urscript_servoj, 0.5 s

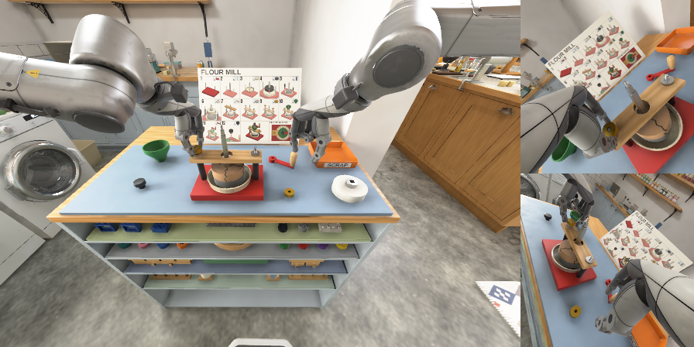R joints 114 74 -86 117 -80 57 -144, 499 -100 153, 0 0 -100, 82 57 0, 27, tips 14 20 134, 16 81 136, 7 47 80, -11 43 71. L joints 122 81 -100 139 80 -62 79, 533 177 145, 0 -1 -100, -98 17 0, 12, tips 15 -31 134, 16 -70 135, 7 -48 68, -11 -47 60. Torso joints 550. Camera 141 2 380, 77 1 -63, 2 -100 0
servoj([1.9917, 1.2854, -1.5062, 2.0433, -1.4022, 1.0030, -2.5061]) # right
rq_move(188) # right
set_thumb([0.014, 0.020, 0.134]) # right
set_index([0.016, 0.081, 0.136]) # right
set_middle([0.007, 0.047, 0.080]) # right
set_ring([-0.011, 0.043, 0.071]) # right
servoj([2.1230, 1.4078, -1.7382, 2.4338, 1.4001, -1.0902, 1.3781]) # left
rq_move(225) # left
set_thumb([0.015, -0.031, 0.134]) # left
set_index([0.016, -0.070, 0.135]) # left
set_middle([0.007, -0.048, 0.068]) # left
set_ring([-0.011, -0.047, 0.060]) # left
set_torso([0.550])

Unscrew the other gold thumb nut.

servoj([1.9912, 1.2859, -1.5069, 2.0471, -1.4057, 1.0010, -2.5024]) # right
rq_move(186) # right
set_middle([0.007, 0.047, 0.079]) # right
servoj([2.2096, 1.2377, -1.7783, 2.4226, 1.4608, -1.4192, 1.9739]) # left
rq_move(255) # left
set_thumb([0.014, -0.039, 0.132]) # left
set_index([0.018, -0.059, 0.132]) # left
set_torso([0.551])
